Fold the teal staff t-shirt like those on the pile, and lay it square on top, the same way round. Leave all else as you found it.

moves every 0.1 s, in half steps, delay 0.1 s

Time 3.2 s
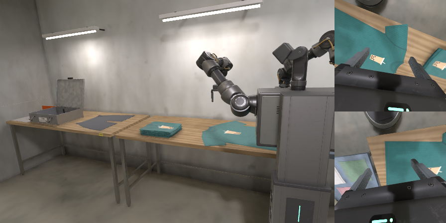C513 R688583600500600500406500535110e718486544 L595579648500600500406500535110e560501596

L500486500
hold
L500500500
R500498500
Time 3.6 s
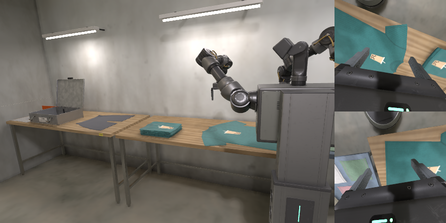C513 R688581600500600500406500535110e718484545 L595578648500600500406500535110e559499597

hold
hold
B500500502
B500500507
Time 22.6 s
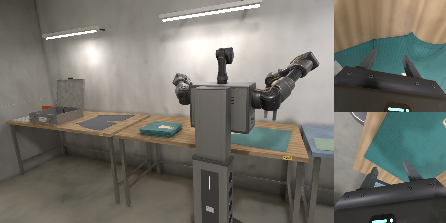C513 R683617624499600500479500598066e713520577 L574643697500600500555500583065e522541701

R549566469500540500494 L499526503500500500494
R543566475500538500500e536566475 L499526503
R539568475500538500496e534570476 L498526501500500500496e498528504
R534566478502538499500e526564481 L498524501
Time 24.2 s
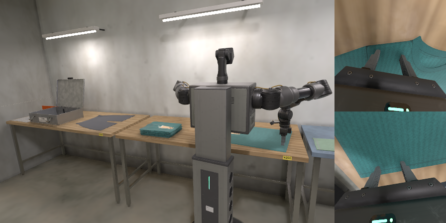C513 R700658614500600500556500583055e725555570 L574658698500600500555500583055e523556702

hold
hold
hold
R500502500 L500502500
R500504500 L500504500
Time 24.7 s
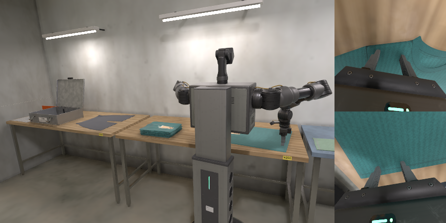C513 R700658614500600500555500583055e725555570 L574658698500600500555500583055e523556702

R500506500 L499506498
R500506500 L500506500
R500506500 L500506500
R499504498 L500506500
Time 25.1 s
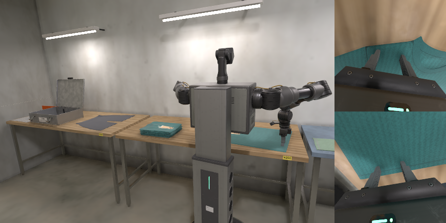C513 R700660614500600500555500583055e725556570 L574660698500600500555500583055e523557702

R499504498
R500506500 L500504500
R500506500 L500506500
R500506500 L500506500
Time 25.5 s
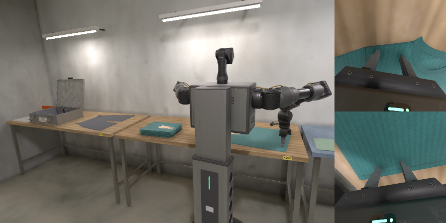C513 R700661614500600500555500583055e725557570 L574661698500600500555500583055e523557702

R500504500 L499506498
R500506500 L499506498
R500506500 L499506498
R500506500 L500504500
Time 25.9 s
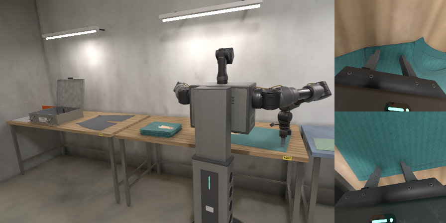C513 R700662614500600500555500583055e725558570 L573662698500600500555500583055e523558702

hold
L500502500
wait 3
R500502500
R500504500 L500502500
L500504500
R500504500
L500504500
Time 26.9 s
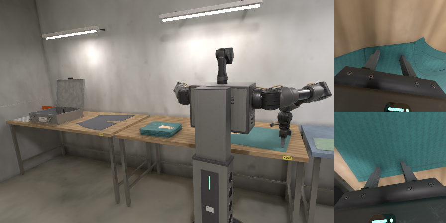C513 R700662614500600500555500583055e725558570 L574662698500600500555500583055e523558702

R500506500
L500506500
hold
R500504500500500500494 L500504500500500500494
hold
R500506500 L500506500
hold
L500504500
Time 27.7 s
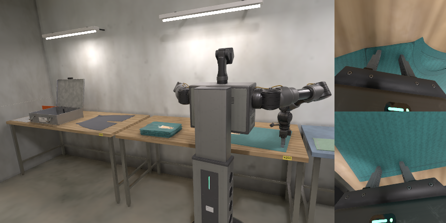C513 R700662614500600500555500583050e725558570 L574662698501600500555500583050e523559702

hold
R500506500500500500494 L500506500500500500494
hold
hold
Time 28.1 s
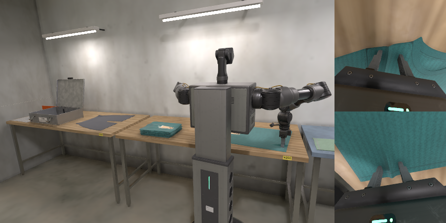C513 R700662614500600500555500583044e725558570 L574662698501600500555499583044e523559702

hold
R500504500500500500494 L500504500501500502494
hold
R503506501
L500506500
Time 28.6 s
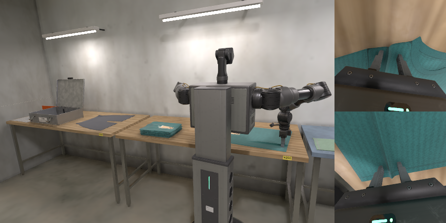C513 R700662614500600500555500583038e725558570 L574662698500600501555499583038e523558702

R500506500500500500494 L501506502500500500494
hold
hold
hold
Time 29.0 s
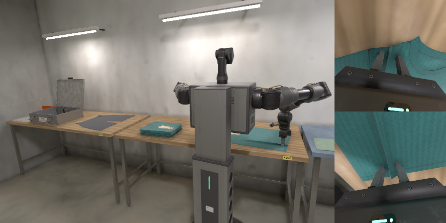C513 R700662614500600500555499583033e725558570 L574662698500600501555499583032e523559702

R500506500500500500495 L500504500500500500495
hold
hold
L500506500
R502504499500500500493 L500506500500500500494
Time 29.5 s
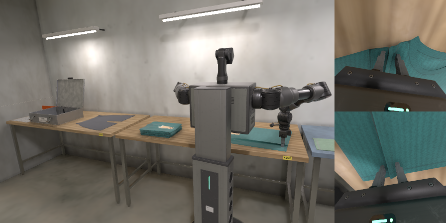C513 R700662614500600500555499583028e725558570 L574662698500600501555499583028e523559702

hold
R501506502
hold
R500506500498500501495 L499504503498500501493
